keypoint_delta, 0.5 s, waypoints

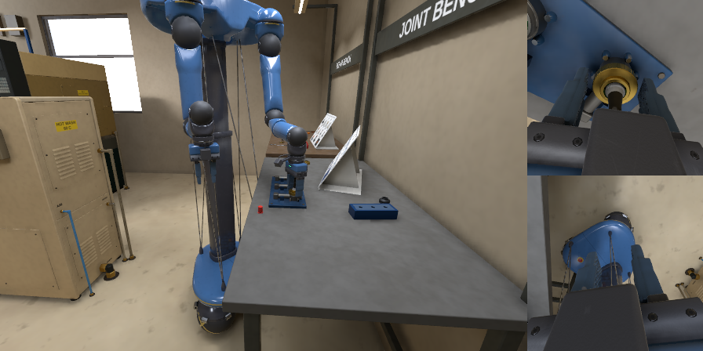R -198 276 794, 0 100 0, -94 0 -34, 38. L 129 373 932, 0 100 0, 37 0 -93, 61. Base. Camera 424, 0 31 95, 100 0 0

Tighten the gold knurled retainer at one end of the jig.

R500500500 L500500500552499567450499432 B500500500
